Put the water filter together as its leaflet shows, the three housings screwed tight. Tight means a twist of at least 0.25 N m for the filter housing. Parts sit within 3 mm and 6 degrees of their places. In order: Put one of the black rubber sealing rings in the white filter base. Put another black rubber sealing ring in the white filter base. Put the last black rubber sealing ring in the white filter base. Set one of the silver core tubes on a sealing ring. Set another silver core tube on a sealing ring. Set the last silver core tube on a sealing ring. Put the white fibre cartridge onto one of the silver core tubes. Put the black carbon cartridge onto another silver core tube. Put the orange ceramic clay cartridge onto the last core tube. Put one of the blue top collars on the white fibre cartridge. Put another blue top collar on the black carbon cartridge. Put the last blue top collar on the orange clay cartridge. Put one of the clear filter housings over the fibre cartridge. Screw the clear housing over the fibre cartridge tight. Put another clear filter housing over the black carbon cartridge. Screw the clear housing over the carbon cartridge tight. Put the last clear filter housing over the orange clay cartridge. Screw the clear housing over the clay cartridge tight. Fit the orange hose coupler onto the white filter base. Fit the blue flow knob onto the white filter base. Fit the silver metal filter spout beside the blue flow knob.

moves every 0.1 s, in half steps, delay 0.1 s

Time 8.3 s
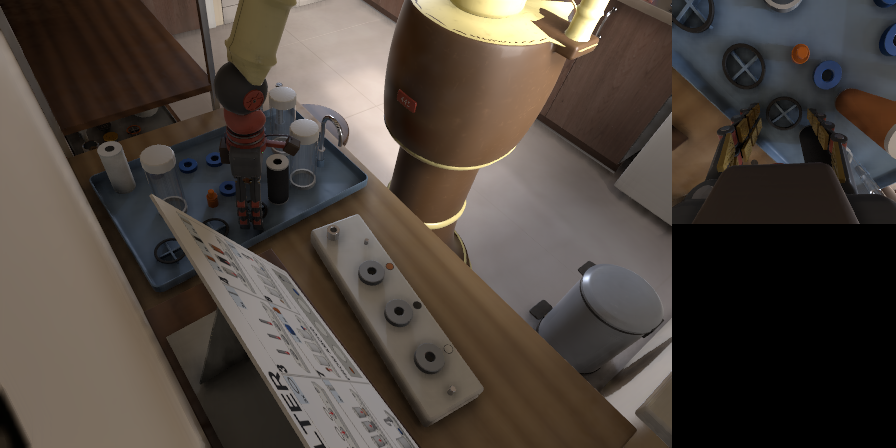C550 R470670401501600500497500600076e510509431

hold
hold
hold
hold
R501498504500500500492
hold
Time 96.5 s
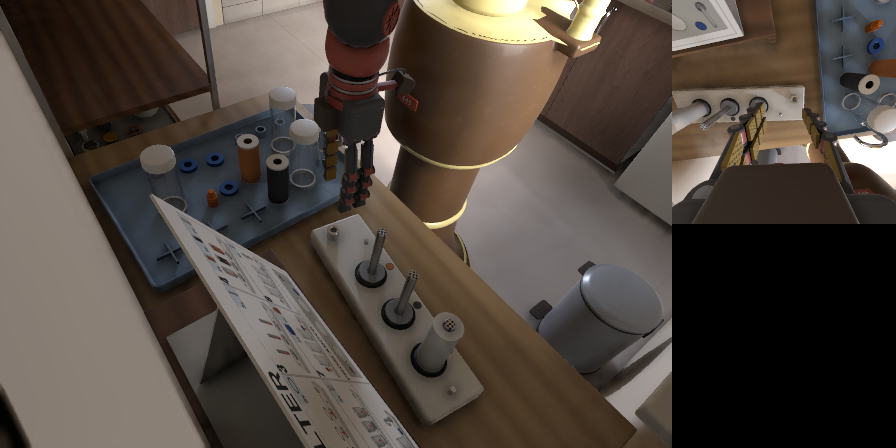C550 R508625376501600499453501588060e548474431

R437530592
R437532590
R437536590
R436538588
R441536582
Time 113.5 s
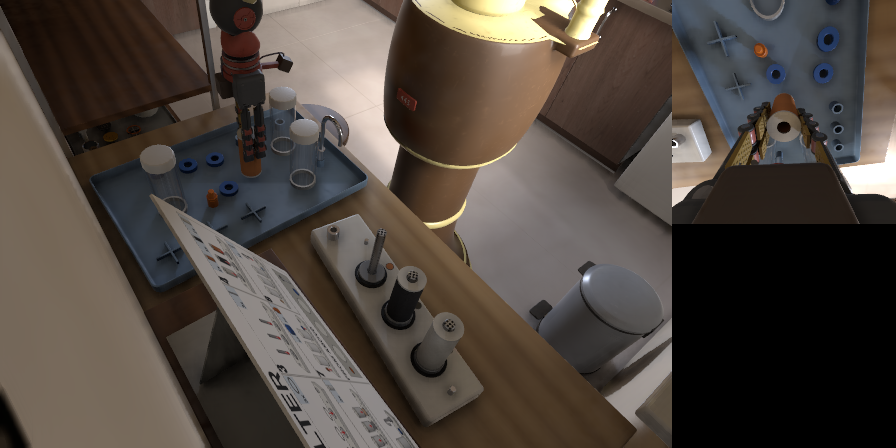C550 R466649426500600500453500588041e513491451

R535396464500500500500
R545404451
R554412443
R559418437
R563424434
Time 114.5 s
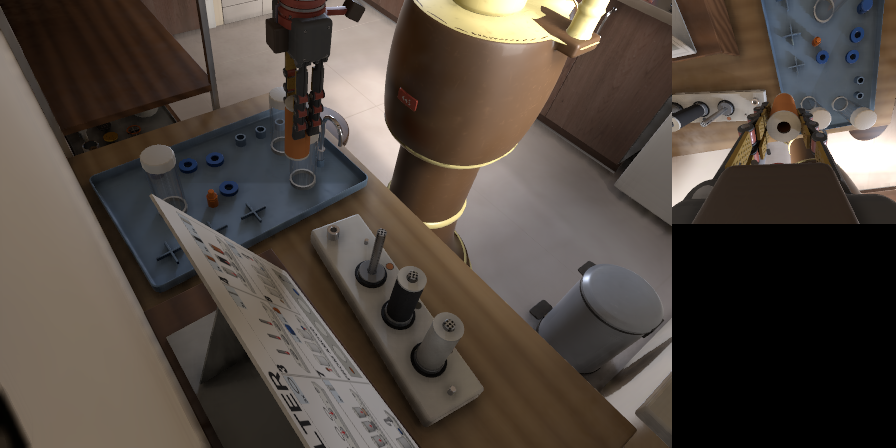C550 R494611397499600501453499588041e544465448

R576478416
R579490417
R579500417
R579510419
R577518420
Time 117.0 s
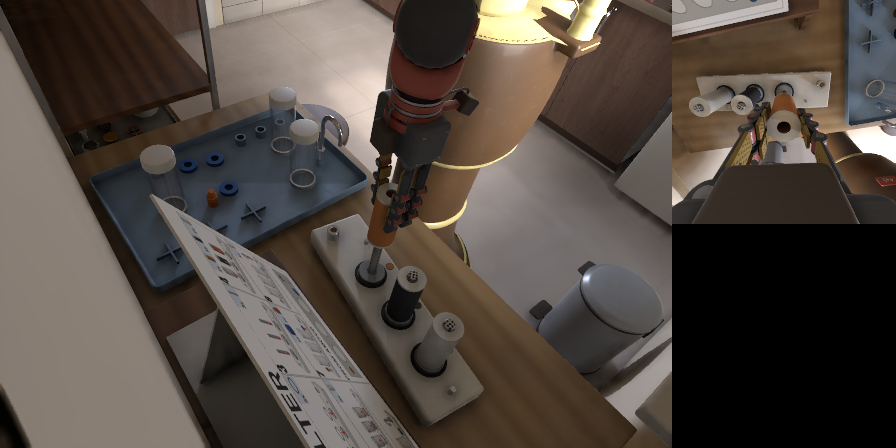C550 R528621360500600500453500588041e557473425

R500552502
R501560504
R501562504
R500560502
R500550502
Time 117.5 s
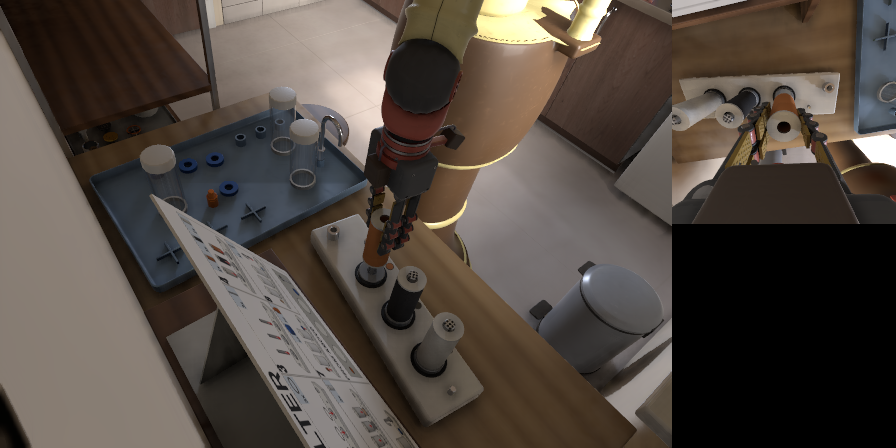C550 R528636360500600500453500588041e555482419

R500538502
R500524502
R500516502
R500508502
R500504502
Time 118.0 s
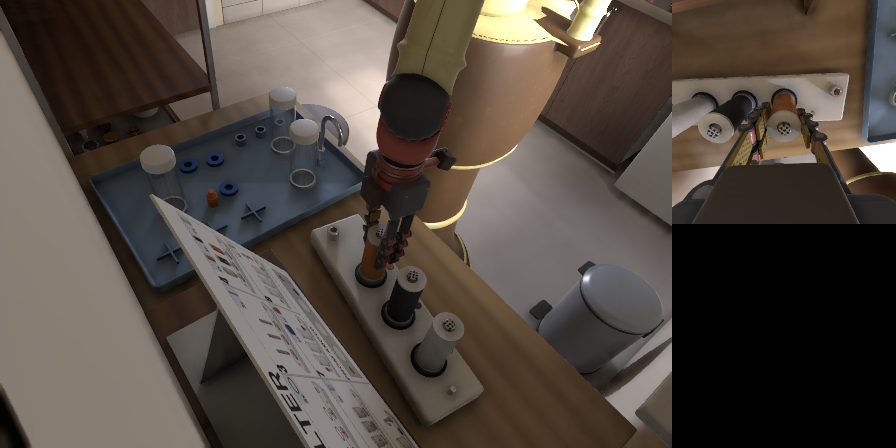C550 R528645360500600500453500588041e553488414

hold
R500502502
hold
hold
R500502502500500500514
R500502502500500500513
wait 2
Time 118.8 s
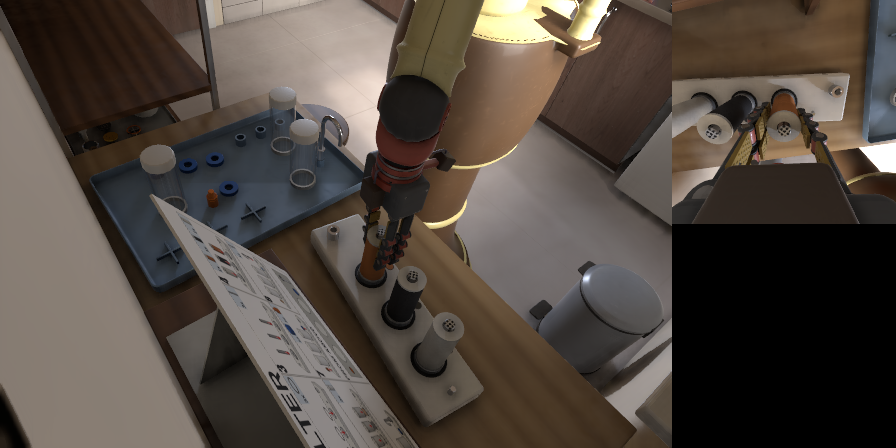C550 R528645360500600500453500588041e552489414

hold
hold
hold
hold
R503488504
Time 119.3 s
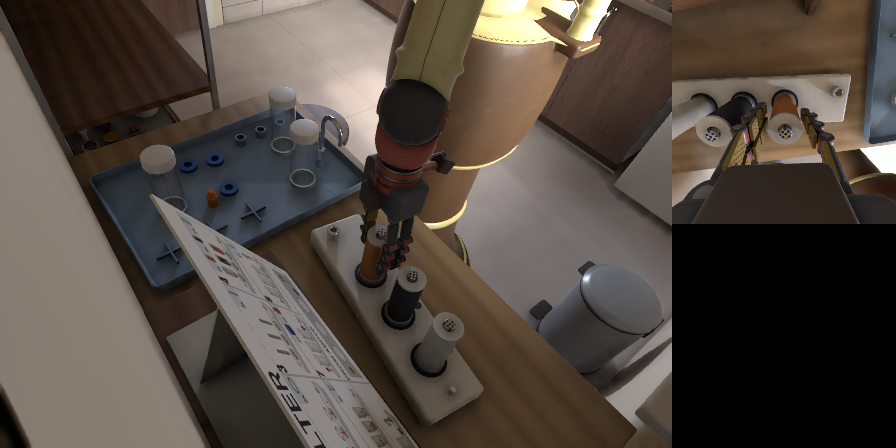C550 R528646360500600500453500588054e552489414

R501478504
R500458502
R501440504
R495424507
R484418517
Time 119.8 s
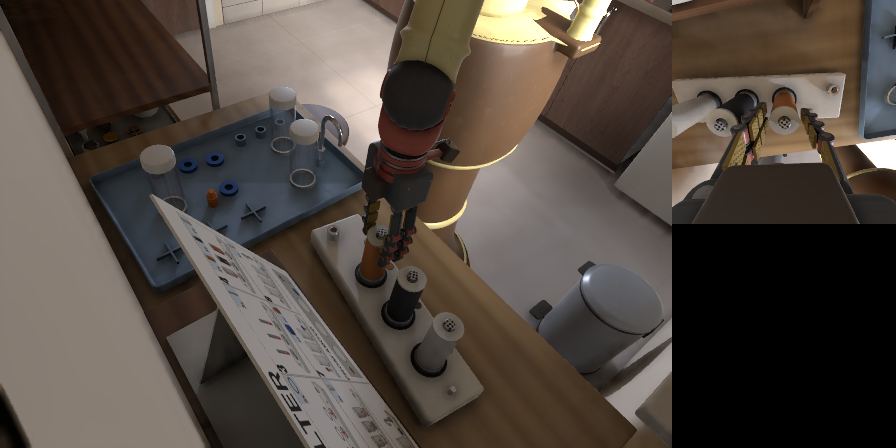C550 R528639360500600500453500588054e554484417

R466426529
R446444544
R430470557502498500500
R419492567502494500500
R413510570500492500500
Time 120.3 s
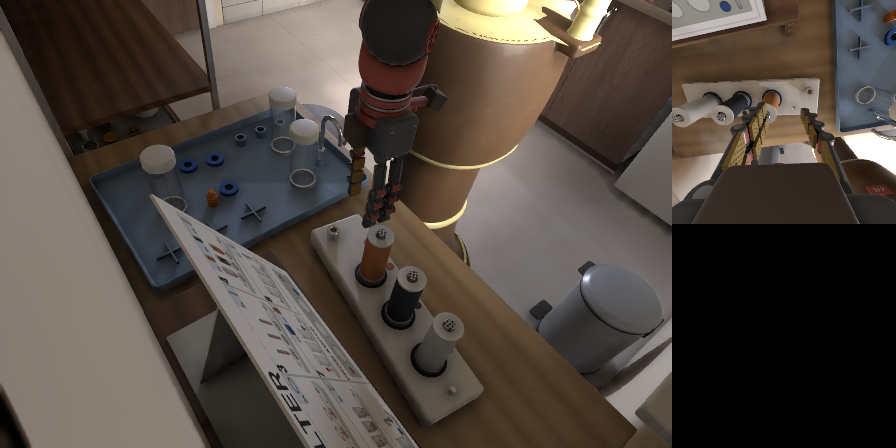C550 R518624368500600500452500588054e551474428

R414524572500492500500
R417534569500494502500
R419540567500494502500
R419544565500492502500
R421550564500492502500
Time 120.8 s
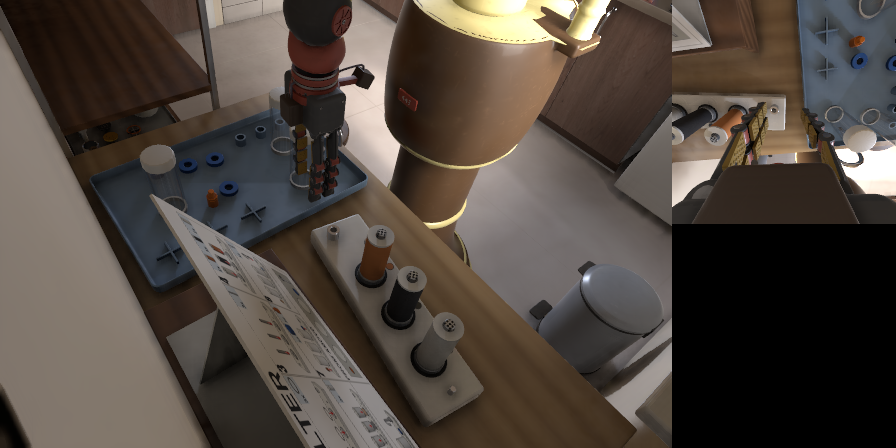C550 R496631384501600500447501585054e538478434

R422554562500494502500
R425558564500494502500
R424558562500494502500
R426560560500494502500
R428562557501494504500
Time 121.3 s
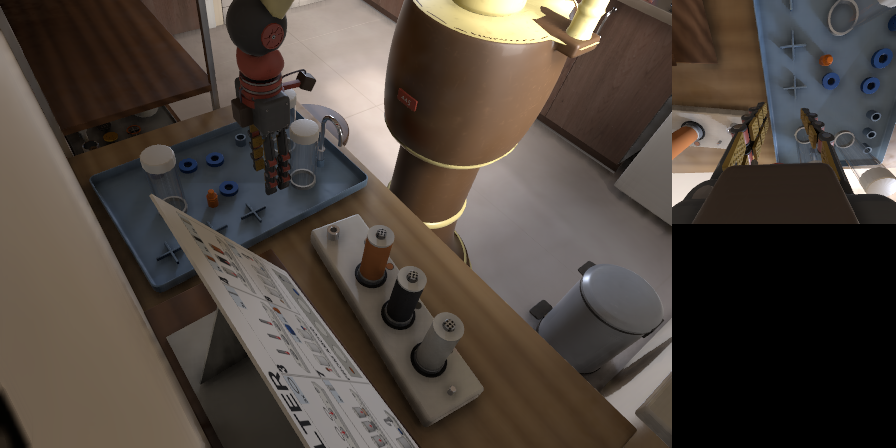C550 R476645400501600500442501581054e522489438

R428564557501494504500
R435560554
R442552547
R457540537
R473526524500498502500
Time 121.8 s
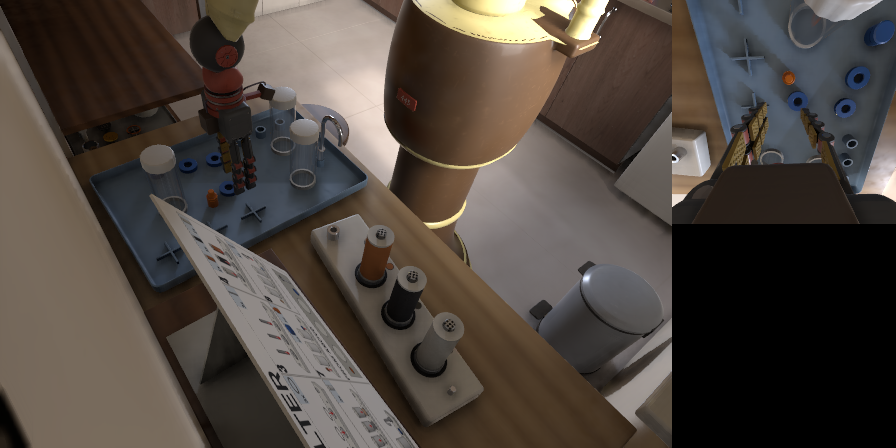C550 R459661413501600500439500579054e508503443

R486512512
hold
hold
hold
R502512502
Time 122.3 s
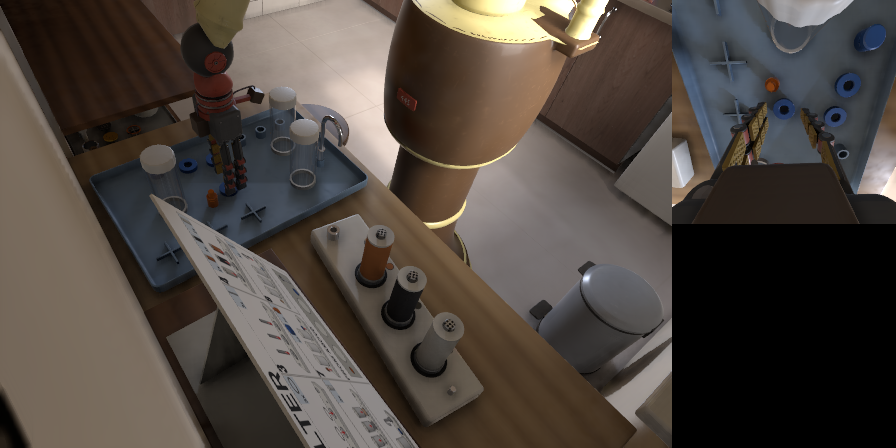C550 R455665417500600500438500578054e505507444

R502528502
R502534502
R500524502
R500510502
hold
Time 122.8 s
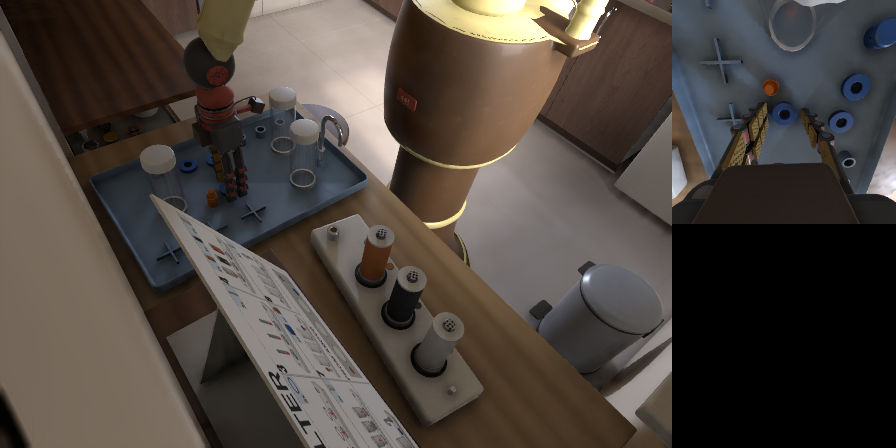C550 R455671417500600501438500579054e503511443

hold
R502496502498500500477
hold
hold
hold
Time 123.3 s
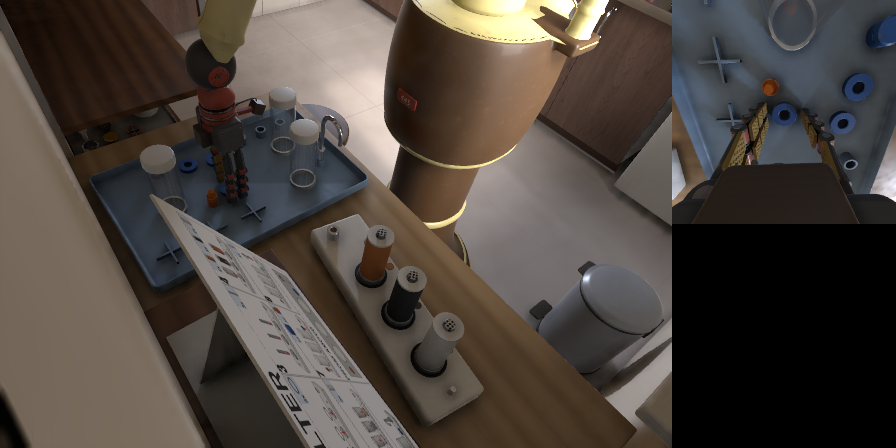C550 R455671417500600500438500579054e503512443

hold
hold
hold
hold
hold
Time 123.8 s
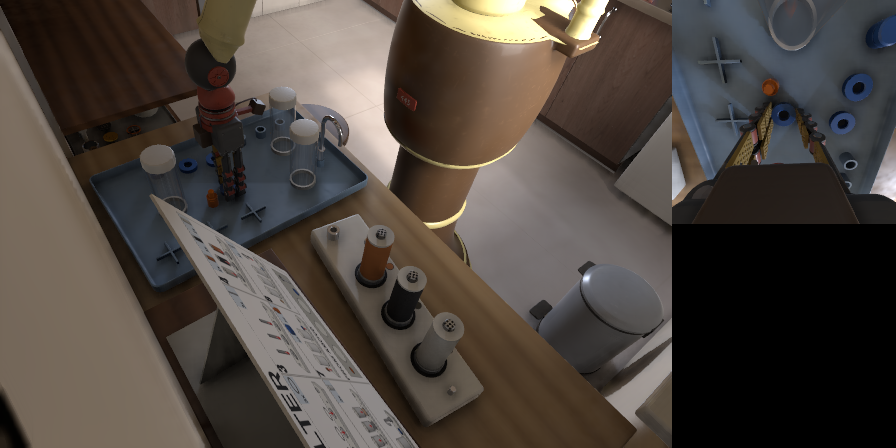C550 R455671417500600500438500579038e503512443

R500496502500500500492
hold
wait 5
R502482500
R506464497
R516436485
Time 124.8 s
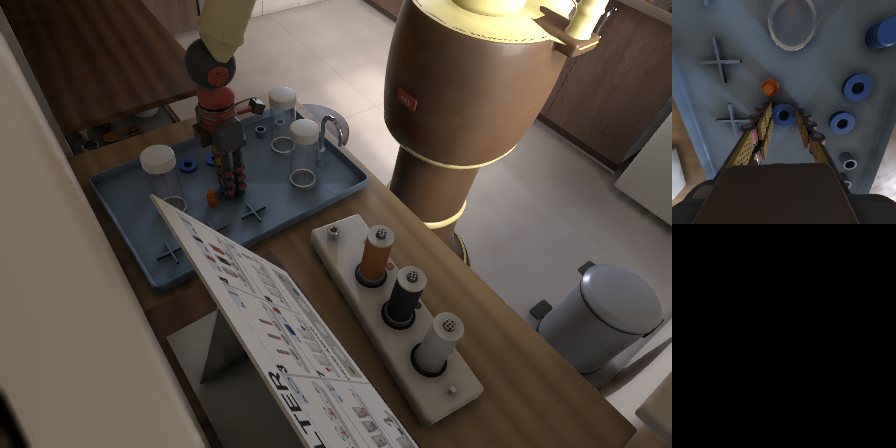C550 R455671417500600500438500579037e503511443

R533418475
R546410455500502500500
R560418441
R569428431502502498500
R572436427502504498500
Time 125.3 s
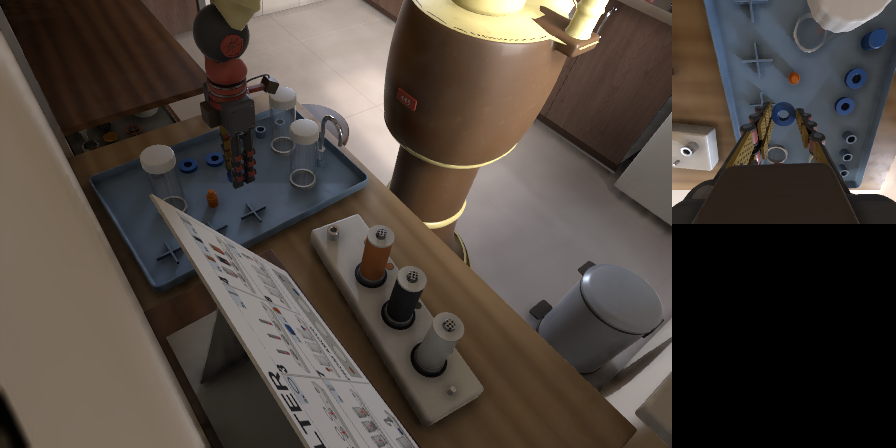C550 R463652408499600499439500579037e514496441

R576444424500504498500
R578448424500504498500
R580452423500506498500
R580454423
R579458421498506498500
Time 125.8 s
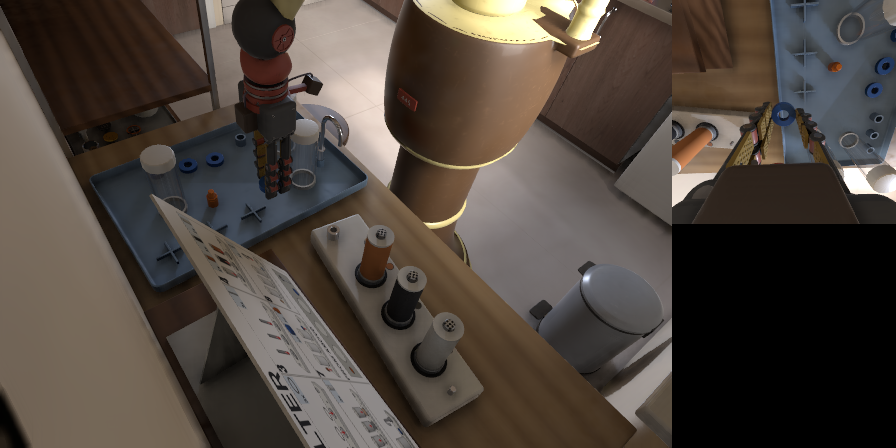C550 R482638389499600501442499581037e529485433

R579460421
R581462421498506498500
R581462419500506498500
R581462421500506498500
R579462419500504498500
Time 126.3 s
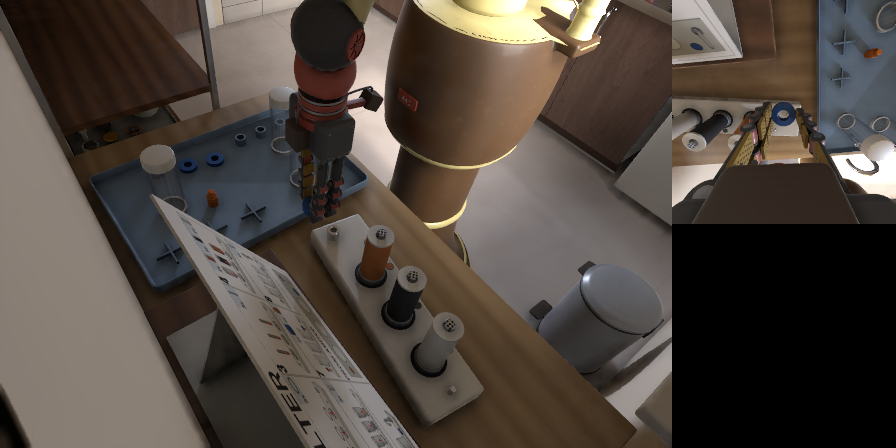C550 R502629368499600500446499584037e543480426

R579464419498504498500
R581466421498506498500
R583468421498506498500
R583470419498506498500
R583478419500506500500
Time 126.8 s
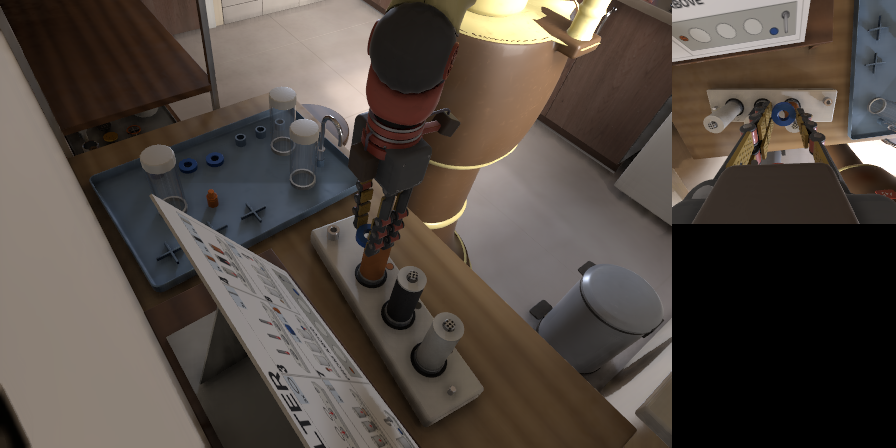C550 R523621347500600500450500586037e555479418

R583486417
R581498419498502498500
R576510424498502498500
R560530442
R543544461
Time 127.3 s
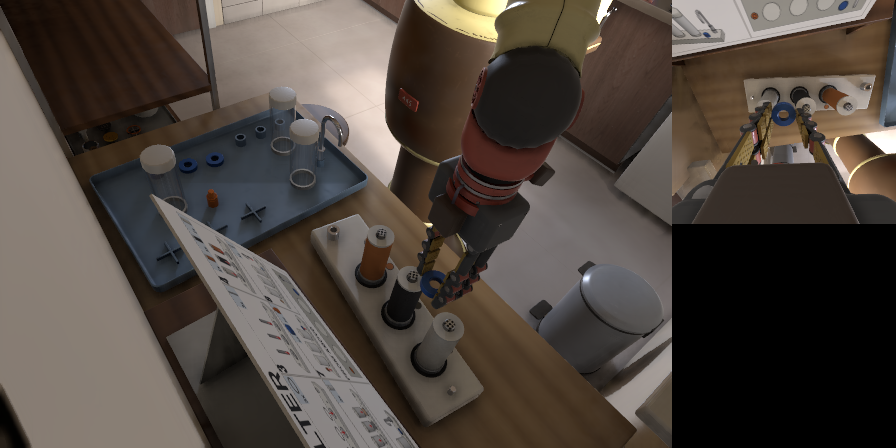C550 R543619326500600500453499588037e565485407

R522542483
R507528495
R501512504
hold
hold
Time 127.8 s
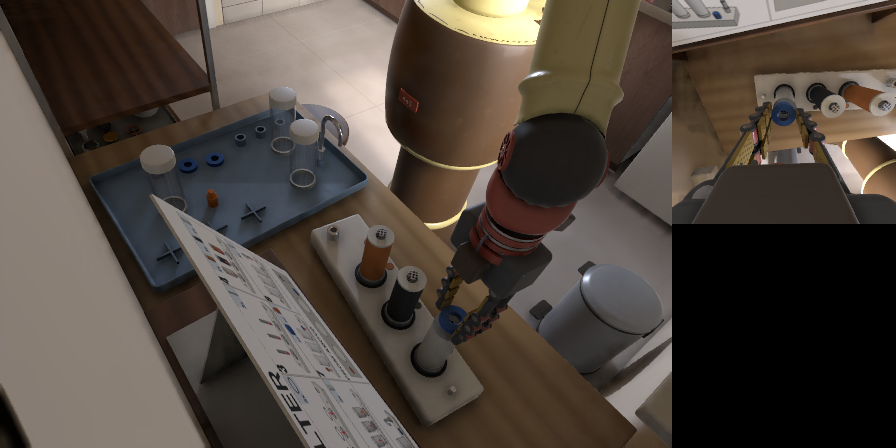C550 R549628320500600500453500588037e567493401

hold
R500498502
hold
hold
R499494504
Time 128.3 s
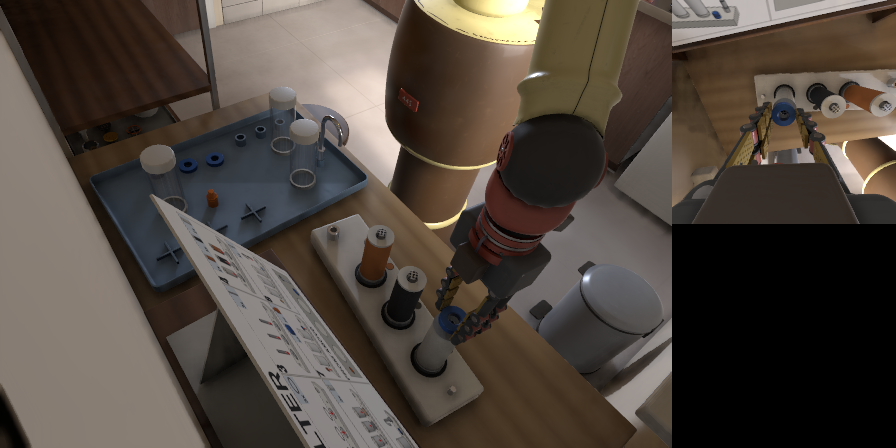C550 R549629320500600500453500588037e567493401

hold
R499496504
hold
hold
hold
R503500504
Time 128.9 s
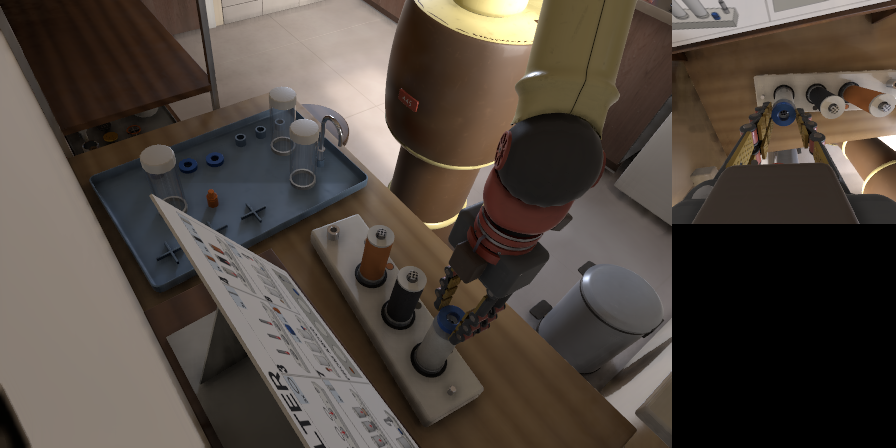C550 R549629320500600500453500588037e567493401

R503504504
R501508504
R500508502
R498506502
R498504500
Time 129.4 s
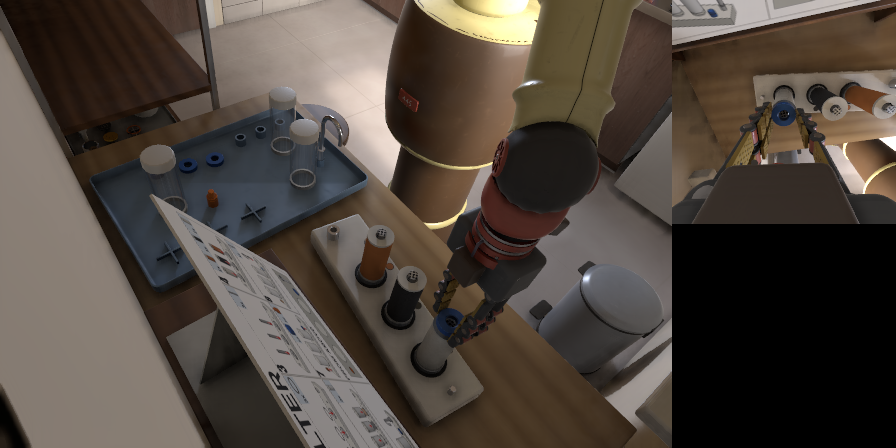C550 R549631320500600500453500588037e567494401

R500500500
R504500501
R505500503
R505500505
R503500506
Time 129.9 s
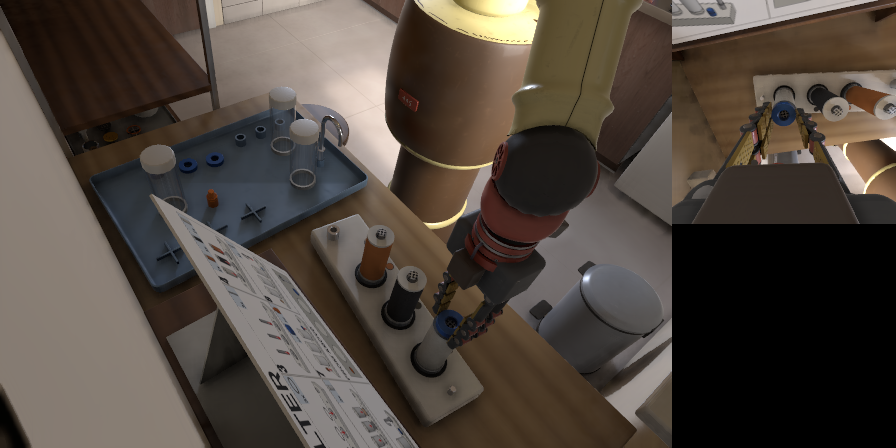C550 R549631320500600500453500588037e567495400

R499500508
R497500507
R496498503
R498496498
R500496498
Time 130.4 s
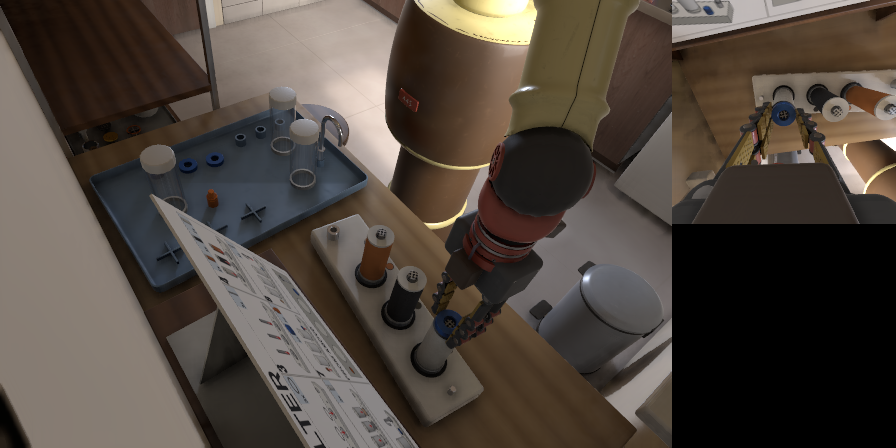C550 R549632320500600500453500588037e567495400

R502496498
R502496500
R502498502
R500502502
R500502502
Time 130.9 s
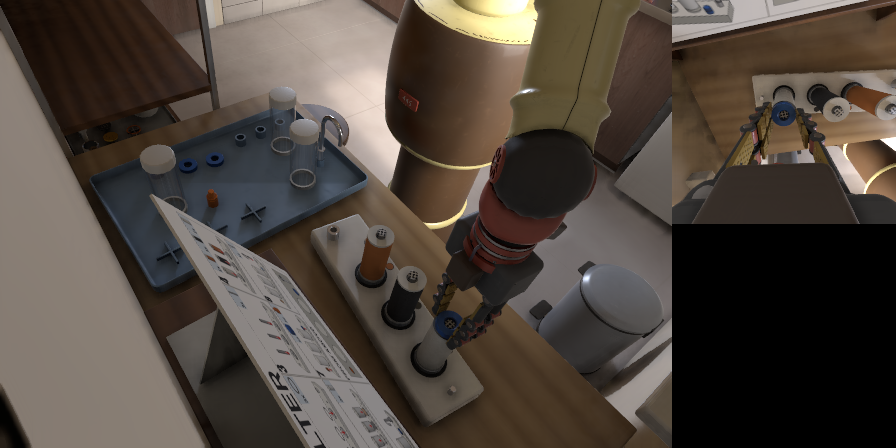C550 R549633320500600500453500588037e567495400

R500502502
hold
hold
R500500502500500500515
R500500502500500500512
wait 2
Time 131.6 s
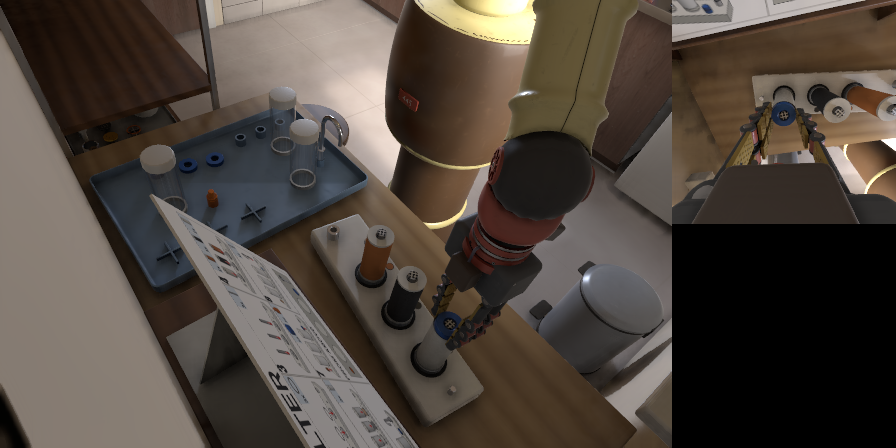C550 R549633320500600500453500588037e567496400

hold
hold
hold
hold
R501488504
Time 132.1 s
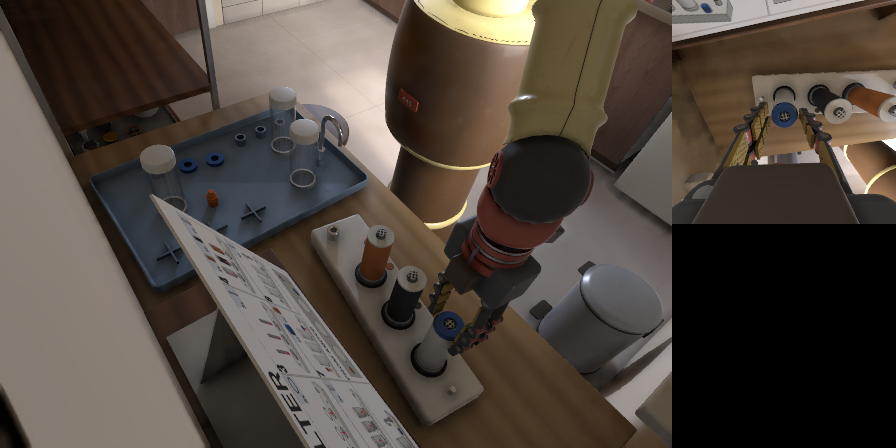C550 R549634320500600500453500588050e567496400

R499474506
R492458513
R480444525
R462444546
R444454569
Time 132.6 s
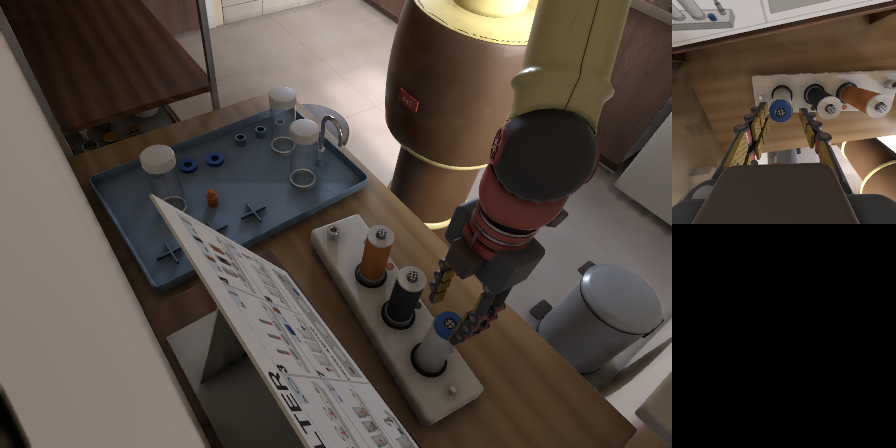C550 R547627322500600500453500588049e566491403

R430476587
R421494593
R419508591500500500504
R421518591
R423522592
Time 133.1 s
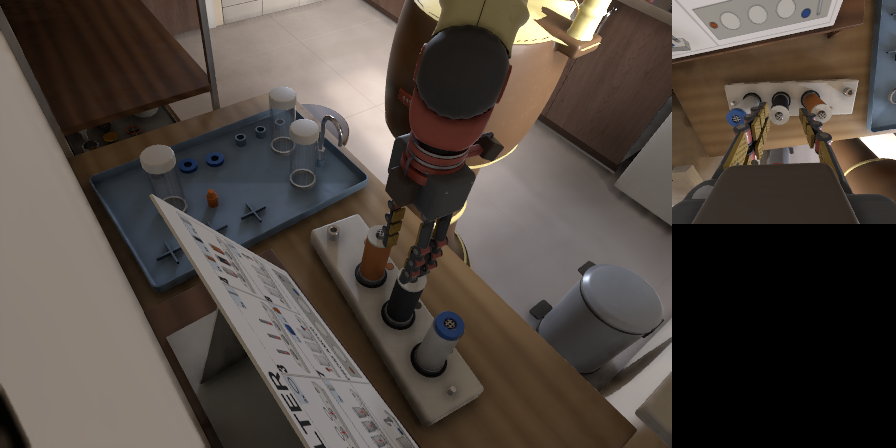C550 R529622342501600499453501588049e558481415

R425524592
R425528592
R422532590
R422536590
R424536588
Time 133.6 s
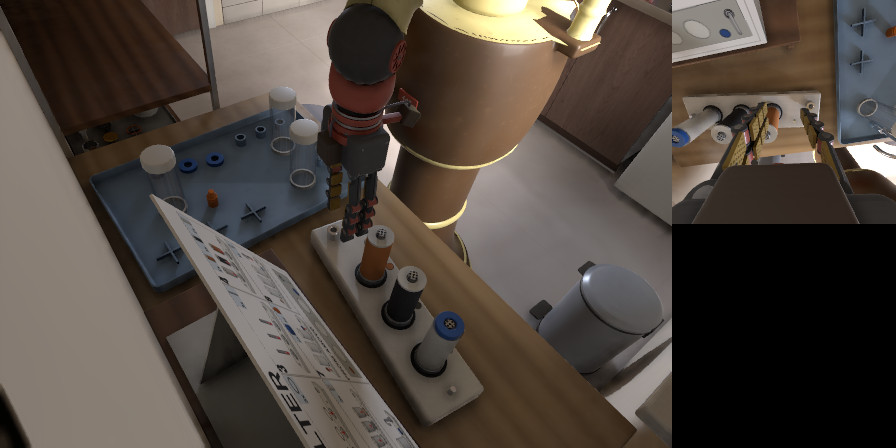C550 R510630365501600499453501588053e546480424

R426538588
R424538588
R424538588
R424538590
R424536588
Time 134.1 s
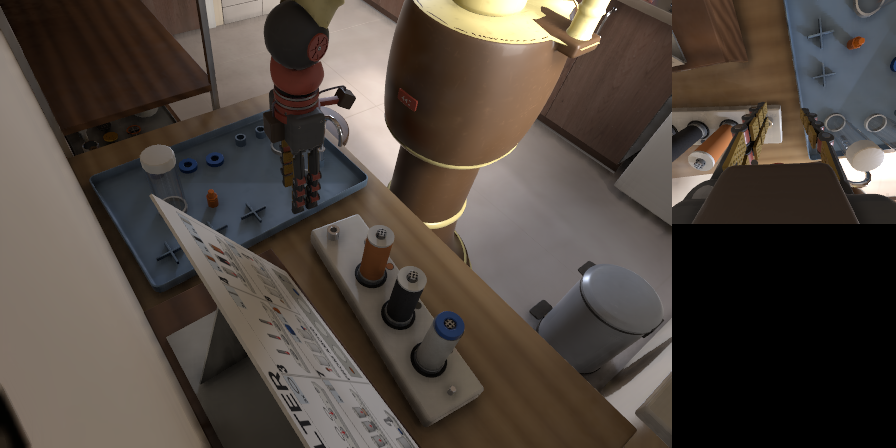C550 R490640386501600499453501588053e532485432

R424538588
R424538586
R424538588
R426538588
R424538588
